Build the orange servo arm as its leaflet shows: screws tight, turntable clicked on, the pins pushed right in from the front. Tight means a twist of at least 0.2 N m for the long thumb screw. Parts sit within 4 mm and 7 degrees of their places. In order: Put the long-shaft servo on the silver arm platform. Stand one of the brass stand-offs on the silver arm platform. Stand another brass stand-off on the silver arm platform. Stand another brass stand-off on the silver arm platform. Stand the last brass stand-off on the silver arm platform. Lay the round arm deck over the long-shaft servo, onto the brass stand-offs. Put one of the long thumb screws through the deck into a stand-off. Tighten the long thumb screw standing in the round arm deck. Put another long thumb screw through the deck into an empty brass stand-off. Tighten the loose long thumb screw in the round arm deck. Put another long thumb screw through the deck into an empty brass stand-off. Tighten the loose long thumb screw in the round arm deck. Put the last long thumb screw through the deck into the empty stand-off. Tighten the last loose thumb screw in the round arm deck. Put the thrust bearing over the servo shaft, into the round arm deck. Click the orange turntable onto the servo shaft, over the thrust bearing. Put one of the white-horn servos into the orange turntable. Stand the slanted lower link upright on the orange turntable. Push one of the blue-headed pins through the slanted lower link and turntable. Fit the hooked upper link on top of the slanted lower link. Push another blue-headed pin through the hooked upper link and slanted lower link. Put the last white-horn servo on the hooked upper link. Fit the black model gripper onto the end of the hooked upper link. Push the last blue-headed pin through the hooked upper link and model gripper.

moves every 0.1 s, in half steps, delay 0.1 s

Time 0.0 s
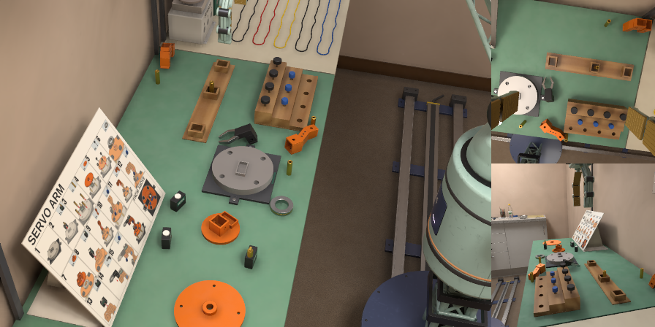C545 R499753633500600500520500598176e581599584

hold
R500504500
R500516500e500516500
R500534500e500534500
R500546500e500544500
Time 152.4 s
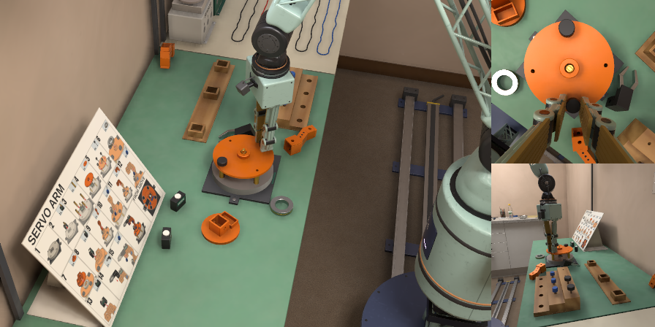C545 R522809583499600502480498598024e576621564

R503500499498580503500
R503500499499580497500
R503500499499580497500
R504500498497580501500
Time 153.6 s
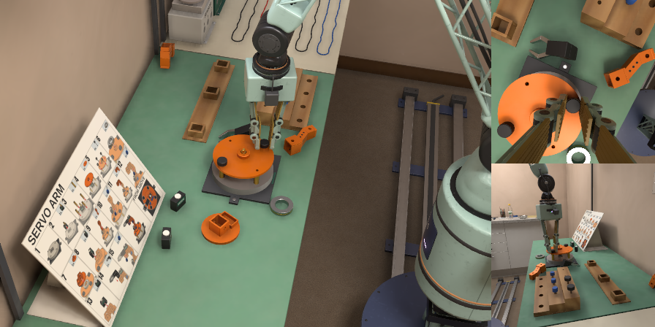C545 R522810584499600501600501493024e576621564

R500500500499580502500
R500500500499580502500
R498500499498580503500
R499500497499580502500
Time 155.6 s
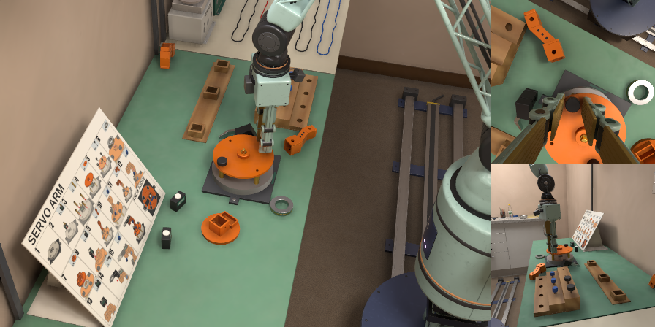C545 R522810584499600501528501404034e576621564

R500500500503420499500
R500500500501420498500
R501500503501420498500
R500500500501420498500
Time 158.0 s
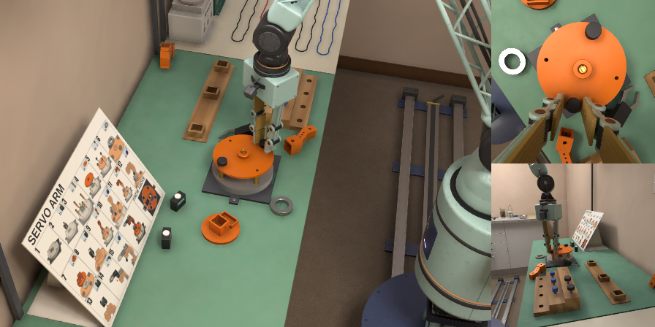C545 R522810583499600501425498567034e576621564

R500500500501420498500
R500500500502420501500
R500500500502420501500
R500498500501420498500
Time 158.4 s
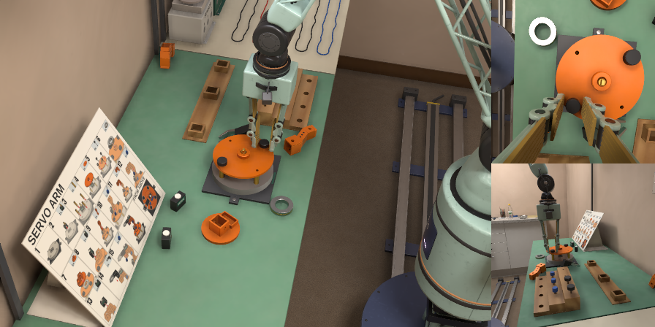C545 R522809583498600501401498511034e577621564

R500498500501420498500
R500500500501420498500
R500502500501422498500
R497502501501422498500
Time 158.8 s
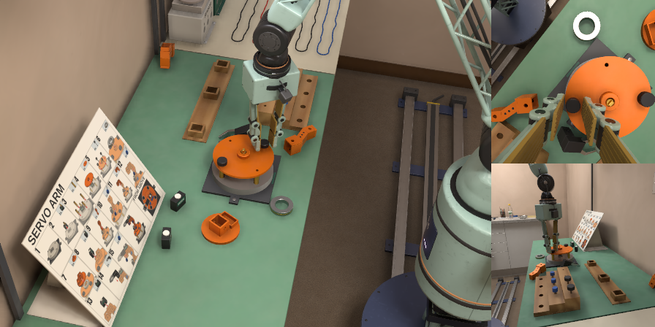C545 R522809583499600501412500452034e576621564

R500500500500420500480
R502500501500432500500
R502500501500454500500
R500500500500474500500
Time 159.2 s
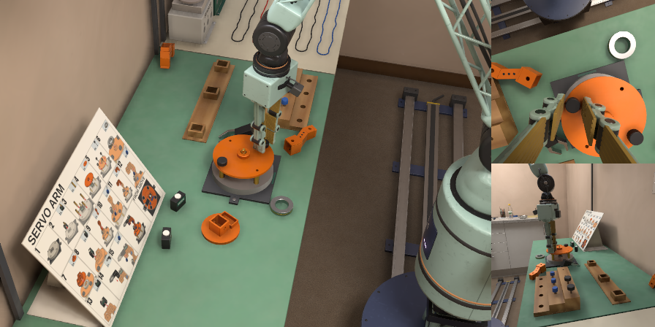C545 R522810584499600501446500416025e576621564

hold
hold
hold
hold
R498500499500534500500
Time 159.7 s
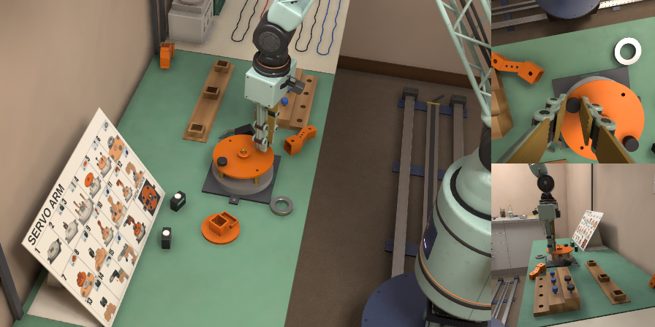C545 R522810584499600501450500413024e576621564

R498500499500568500500
R498500499499580502500
R498500499499580502500
R498500499499580502500
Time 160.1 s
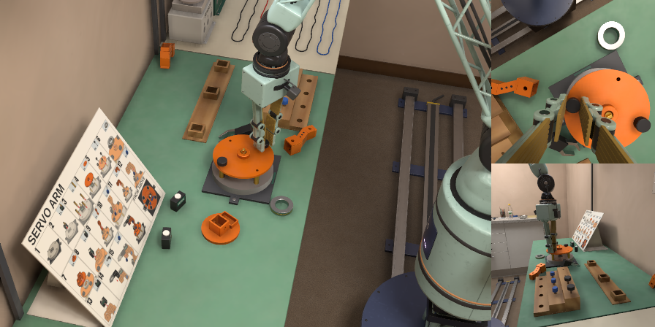C545 R522810584499600501416500446024e576621564

R498498499499580502500
R498498499498580503500
R500498500498580503500
R500498500498580503500
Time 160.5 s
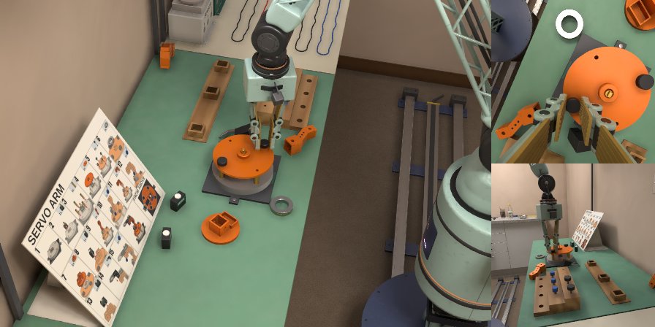C545 R522810583499600501400499504024e576622564

R498498499501580503500
R498498499501580503500
R500498500499578502500
R500498500498578503500
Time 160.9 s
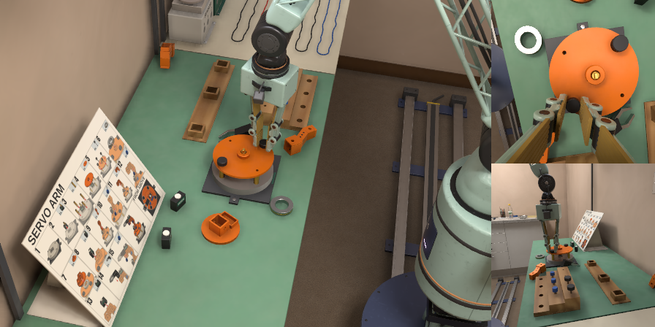C545 R522810583500600502421499561024e576622564

R500498500499580502500
R500498500500580500500
R501498498499578502500
R501498498499578502500
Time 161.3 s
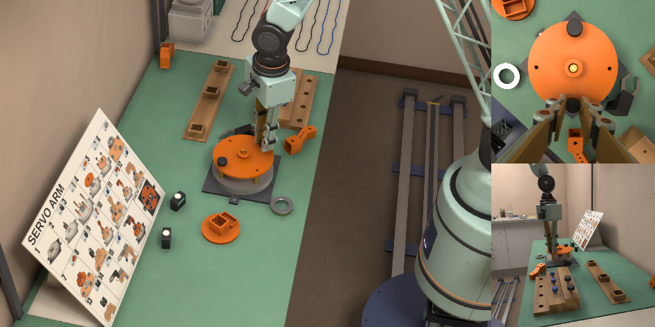C545 R522810583499600501470499595024e576621564

R501500498499578502500
R501500498499580502500
R501500498499580502500
R499500497497578501500
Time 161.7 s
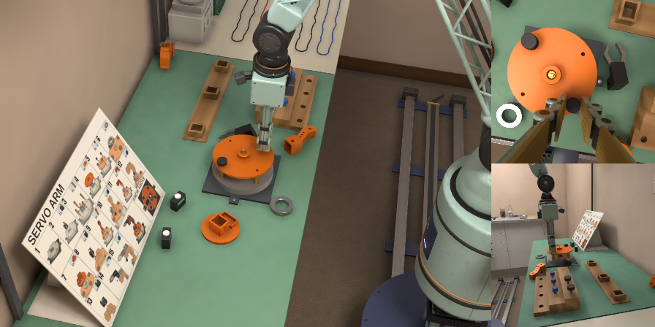C545 R522810583498600502530498596024e576621564

R499500497497578501500
R499500497496580502500
R501500498498580503500
R501500498496580502500
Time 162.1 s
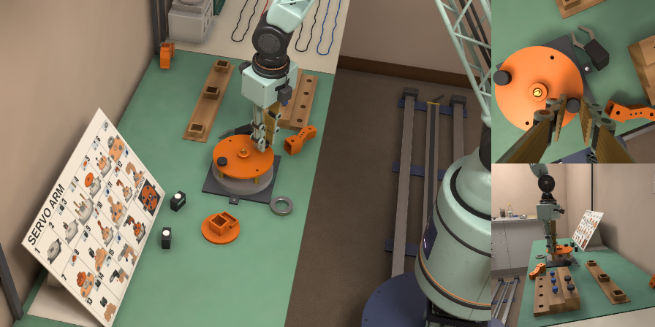C545 R522810584499600502579499562024e576621564

R499500497496580502500
R499500497496580502500
R499500497499580502500
R500500500501582503500
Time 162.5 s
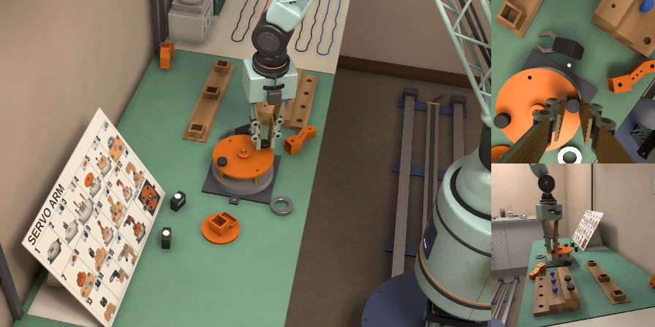C545 R522810584499600501600501507025e576622564

R500500500499582502500
R500500500498582503500
R501500498499582502500
R501500498499578502500
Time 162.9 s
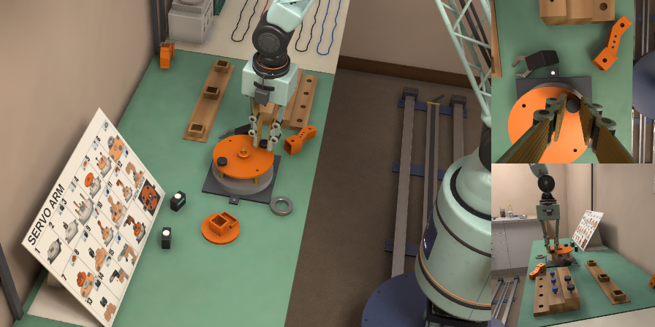C545 R522810584499600501586502448025e576621564

R500500500499560502500
R500500500499542502500
R501500498500522500500
hold
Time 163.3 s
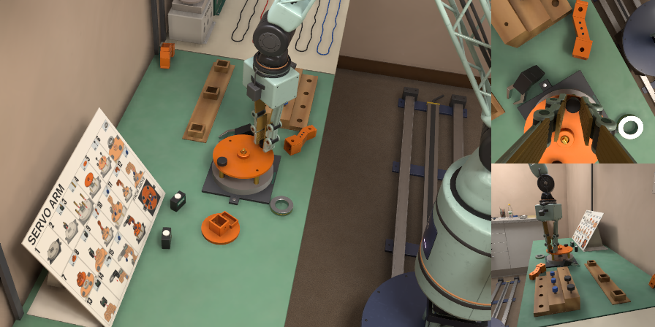C545 R522810584499600501559502419025e576621564

hold
R498500499499516502500
R498500499499528502500
R498500499499522502500
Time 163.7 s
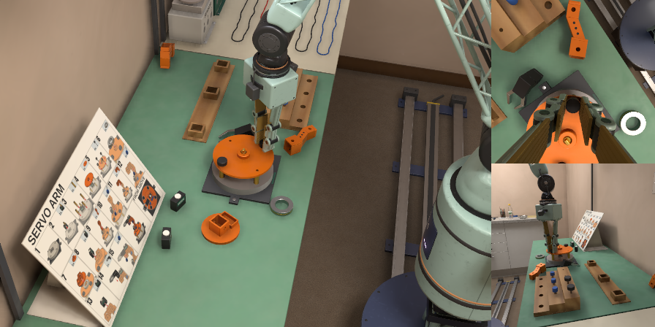C545 R522810584499600502552502414025e576621564

hold
hold
R500500500500502500514
R501500498500500500511
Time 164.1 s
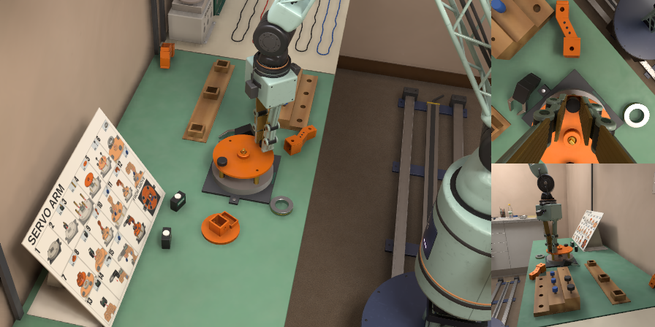C545 R522810584499600501546502411024e576621564

R499500497500500500500
hold
R499500502
R502492501
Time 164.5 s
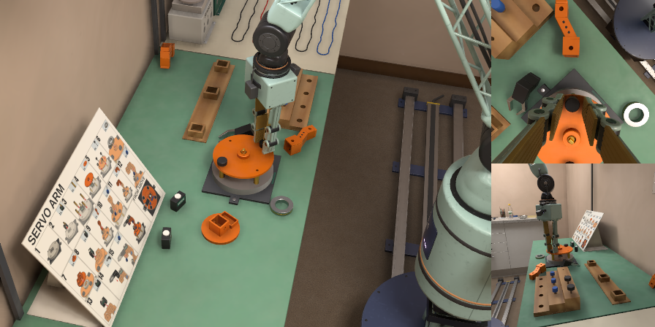C545 R522810584499600501546502411036e576621564

R500484500
R502470504500498500500
R502462511500494500508
R505464522500488500500
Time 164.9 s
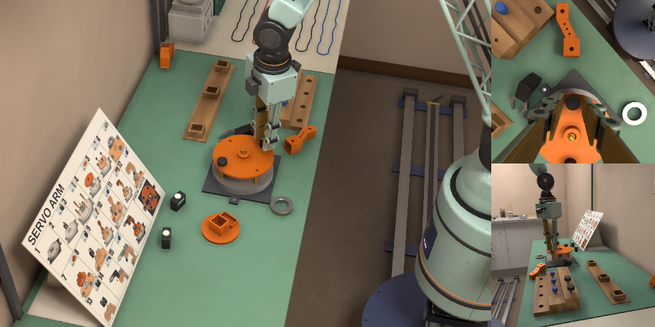C545 R522805584498600501547502412036e581618563

R503476533501480498500
R505492548499472497500
R504500560501466498500
R507504564500464500500
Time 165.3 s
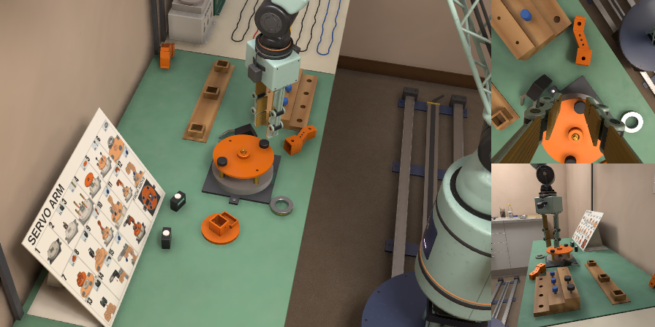C545 R523801593499600501562501421044e584618568

R509504560501464498500
R508504562503464499500
R505504563503464499500
R507504564503464499500
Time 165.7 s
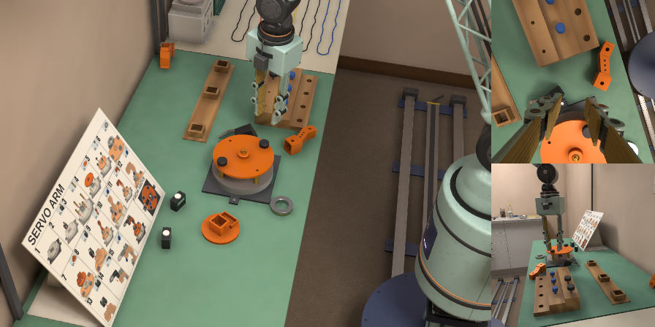C545 R524802606499600500581501441044e585620576

R504504564503464499500
R505504563503466499500
R507506564503466499500
R505504563503464499500
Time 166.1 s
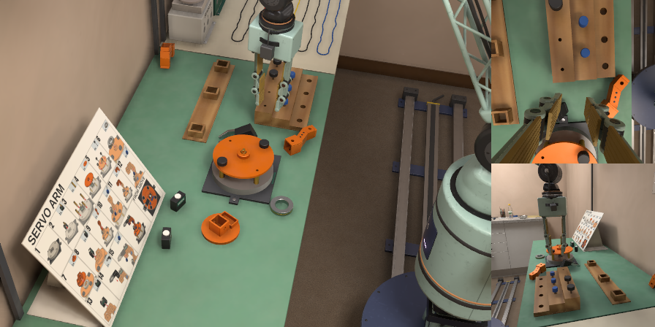C545 R526802620499600499594501465044e585622585

R505504563503464499500
R508504562503464499500
R509506560503464499500
R508506562503466499500
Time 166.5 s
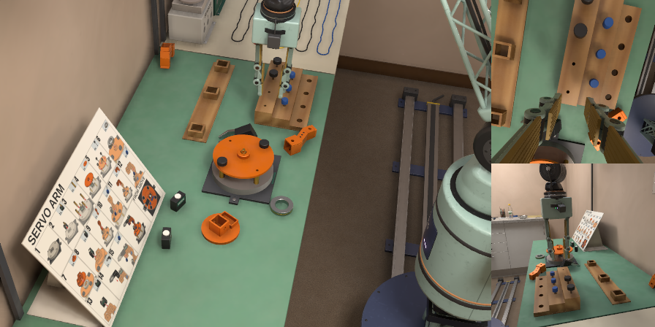C545 R527803634499600499600500493044e585625593

R508504562504466500500
R508506565504464500500
R508504565503464499500
R505506565503464499500
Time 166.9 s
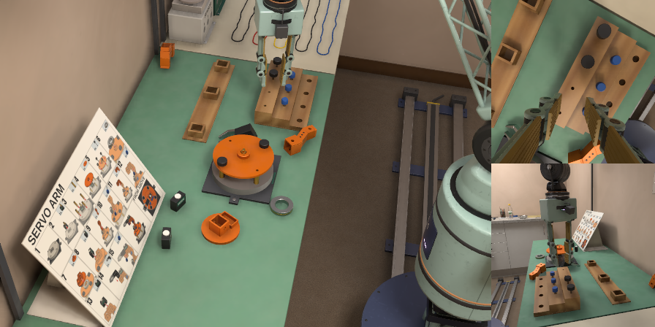C545 R529804647499600499598501520044e586628601

R505506563503466499500
R505504555503470499500
R504502545503474499500
R503500533503480499500
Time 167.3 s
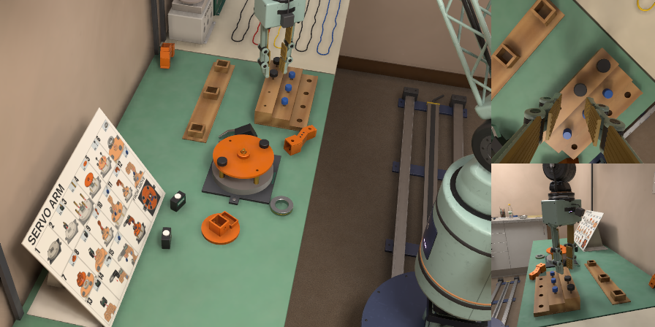C545 R530805660500600499590501544044e586632608

R500502519503488499500
R499502509
hold
hold
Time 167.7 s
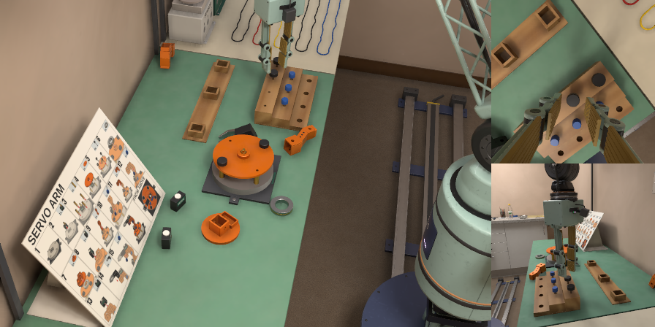C545 R530805664500600499586500551044e586633609

hold
R500508500
R498516499
R498524499
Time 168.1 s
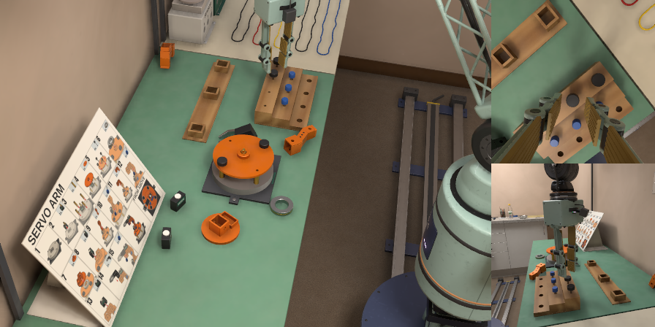C545 R530807664500600500586500551044e585633609

R500526500502498501500
R500522500
R498514499
hold
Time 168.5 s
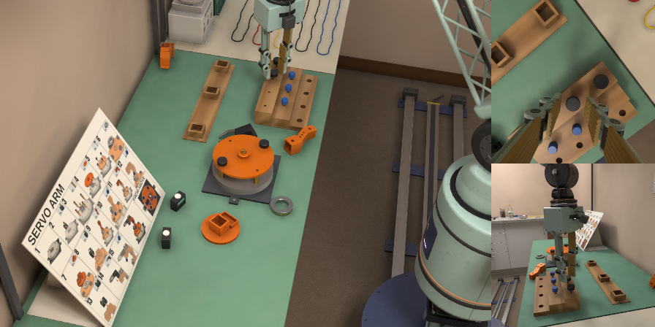C545 R530812664500600500586500551044e583636611

R500502500
R500500500500500500471
hold
hold
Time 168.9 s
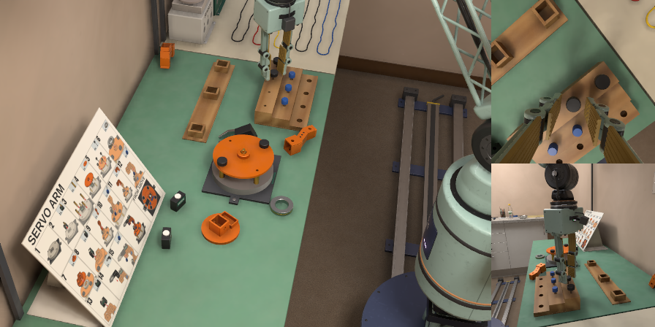C545 R530812664500600501586500551041e583636611

hold
hold
hold
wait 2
R503492499
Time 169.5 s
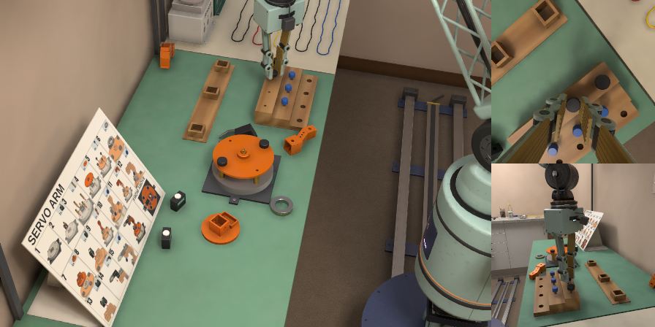C545 R530812664500600501586500551024e583636611

R503482499
R501464498
R498450496
R496434495
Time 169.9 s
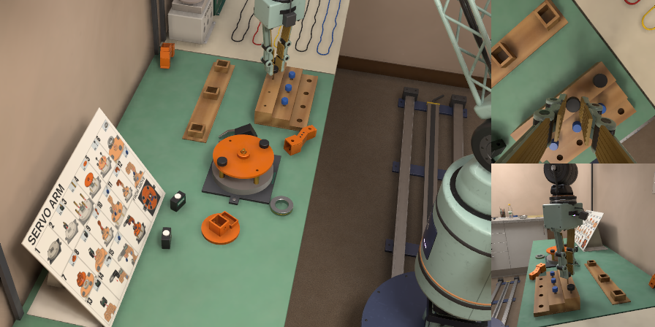C545 R530805663500600501586500551024e586632608

R493428493498498499500
R494432484498492499500
R495444478498484499500
R496462466498476499500
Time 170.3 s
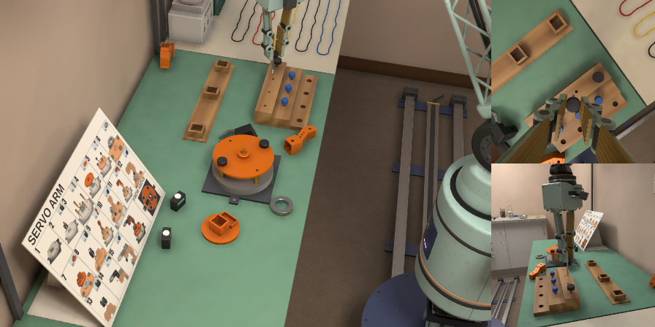C545 R529791660500600501582500557024e592625600

R495478459498470499500
R497492453498466499500
R495500452498464499500
R495500452498464499500
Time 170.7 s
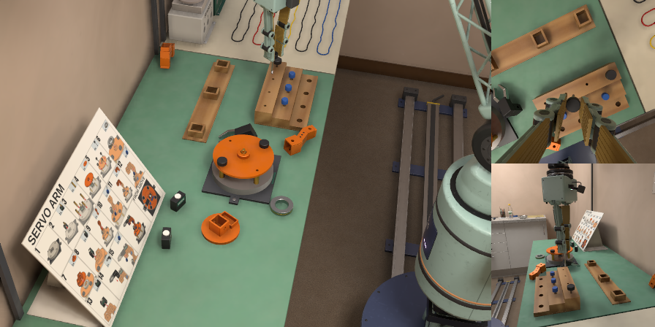C545 R528788650500600501566499576024e593622594

R497498453498464499500
R497496453498464499500
R496500455498464499500
R496500455497464501500
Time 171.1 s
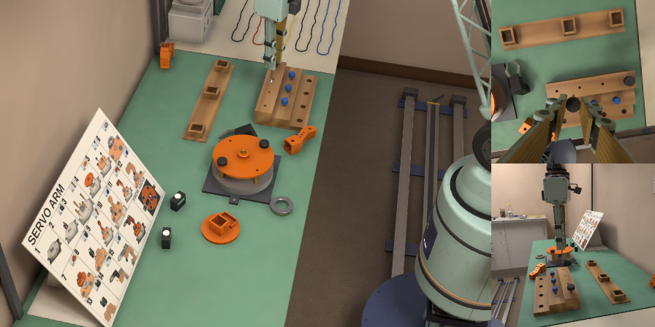C545 R527787640500600501542498591024e593619588

R495500452497464501500
R494500451497464501500
R491500451498464499500
R494500453498464499500
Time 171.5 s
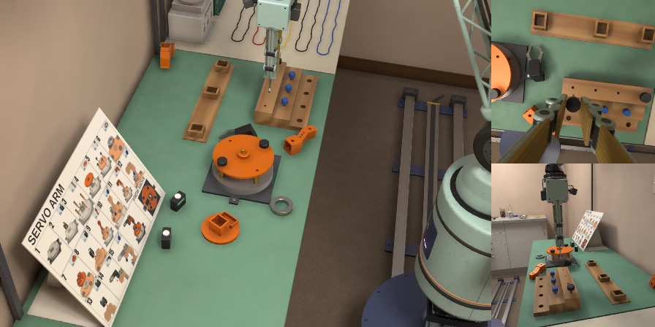C545 R526788629500600501515499599024e593617582

R496500455498464499500
R496500455497464501500
R495502452497464501500
R494500453497464501500
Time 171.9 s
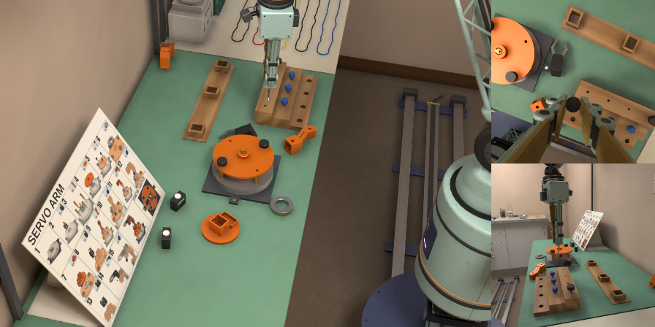C545 R525788619500600501487499599024e592616577

R493500452498464499500
R494500453498464499500
R493502455497464501500
R493500455497466501500
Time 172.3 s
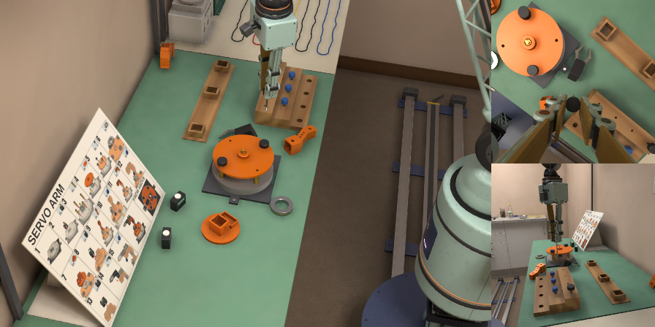C545 R523788609500600501460499592024e592615572

R494498451497464501500
R495496449498464499500
R494496451498464499500
R494500451497464501500
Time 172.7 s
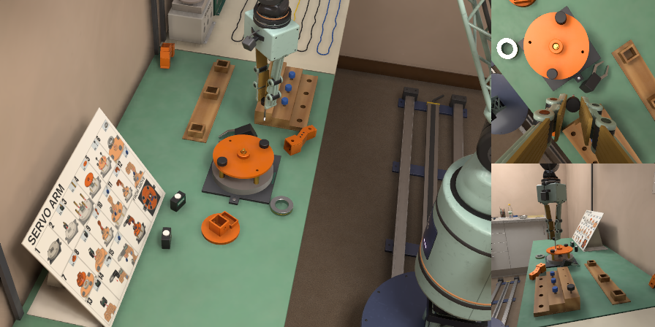C545 R522787598501600502437499578024e592613566

R495502449497464501500
R496502450497464501500
R497500453497464501500
R495500452497464501500
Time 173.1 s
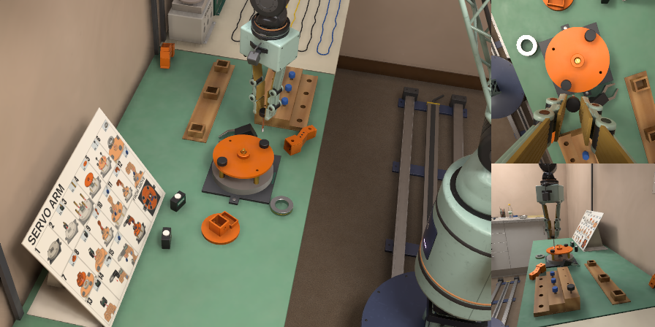C545 R521788588500600501418499557024e592613561

R494502451498464499500
R495502452498464499500
R495500452497466501500
R494500451497466501500
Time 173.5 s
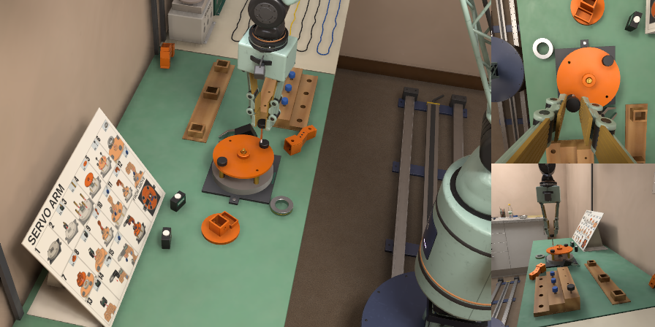C545 R520788577500600502405500533024e591612555

R493502452497464501500
R493504452498464499500
R494504453497464501500
R494512458497468501500
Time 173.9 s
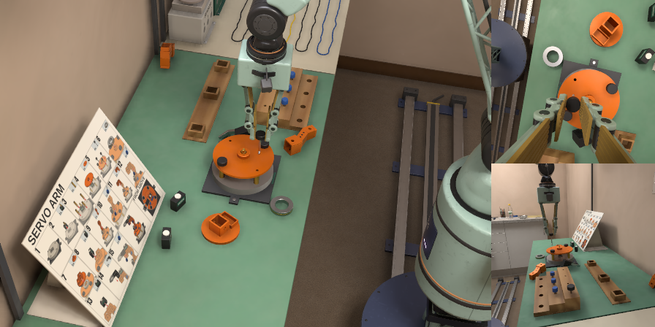C545 R518789566500600502400500505024e590612550

R497518465497474501500
R497520475497482501500
R500516486497488501500
R500510493
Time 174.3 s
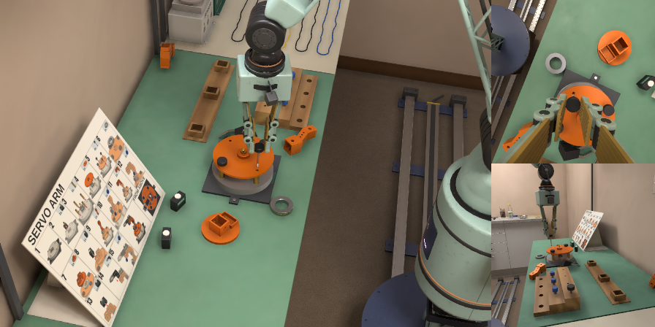C545 R518792561500600501400500490024e587613548

hold
R500498500500500500500
hold
R500500500
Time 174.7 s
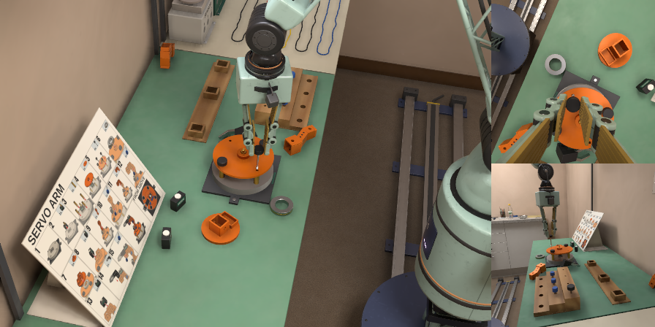C545 R517793560500600500401500489024e587613548

R502502501
R501504503501500498500
R502508504
R501512503501500498500
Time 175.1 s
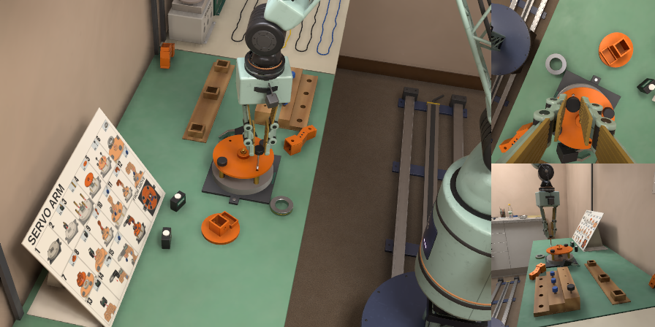C545 R518794561501600501401501489024e586614549

R499514502
R500512500
R500510500
R500508500
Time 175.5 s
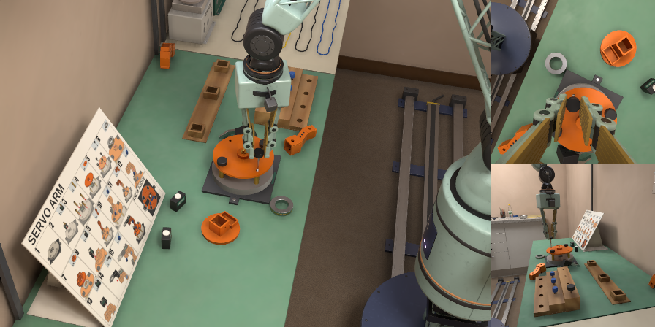C545 R518796561501600501401501489024e583615549

R500508500
hold
R500502500
hold
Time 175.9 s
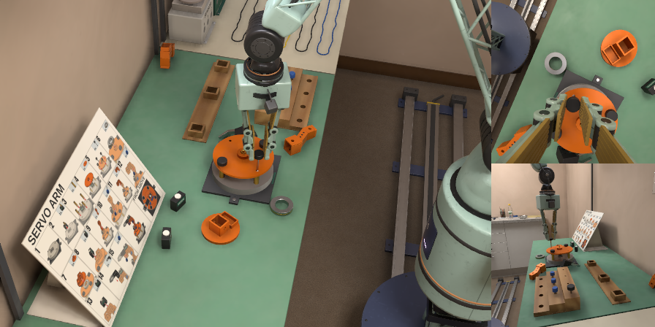C545 R518797561501600501401501489024e583616549

R500500500501500498500
hold
hold
R500510500
